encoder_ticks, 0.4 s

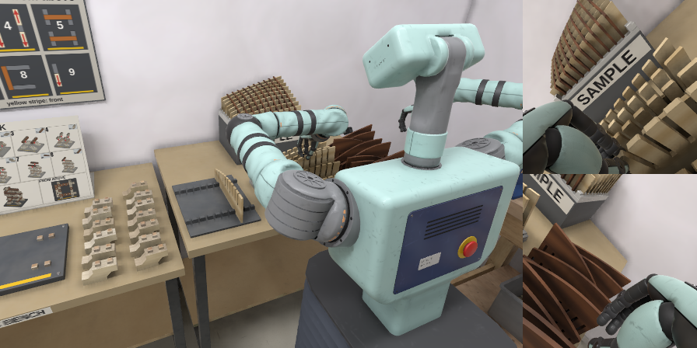R joints 78 115 -68 120 106 -59 48, 448 -419 209, 0 0 -100, 100 0 0, 14, tips 12 26 104, 17 52 105, 3 52 105. L joints 98 23 -76 94 90 -117 140, 515 -62 139, 7 0 -100, -98 -18 -7, 2, tips 12 -31 105, 17 -44 106, 3 -47 106. Torso joints 231. Base. Camera -317 493 658, 77 -36 -52, -40 -91 4
2933,3355,1271,3410,3250,1377,2592,14,12,26,104,17,52,105,3,52,105,3163,2307,1189,3115,3066,722,3638,2,12,-31,105,17,-44,106,3,-47,106,231,0,0,2048

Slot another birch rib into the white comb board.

2933,3355,1271,3410,3250,1377,2592,14,12,26,104,17,52,105,3,52,105,3156,2305,1184,3117,3057,726,3641,0,14,-41,101,17,-41,104,3,-44,104,231,0,0,2048
